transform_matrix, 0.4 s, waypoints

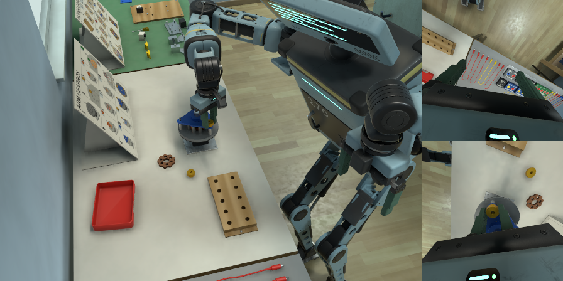R 388 -251 952, 0 0 -100, 97 24 0, 26. L 366 361 1221, 0 0 -100, 0 100 0, 110. Base. Camera 885 712 1894, -33 -64 -69, -87 49 -4
right matrix: -0.242 0.970 0.000 0.388 0.970 0.242 0.003 -0.251 0.003 0.001 -1.000 0.952; gripper: 0.026
left matrix: -1.000 -0.001 0.001 0.366 -0.001 1.000 -0.002 0.361 -0.001 -0.002 -1.000 1.221; gripper: 0.110
base: 0.000 0.000 0.000

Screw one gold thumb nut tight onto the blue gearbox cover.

right matrix: -0.113 0.994 0.001 0.388 0.994 0.113 0.003 -0.251 0.003 0.001 -1.000 0.952; gripper: 0.000
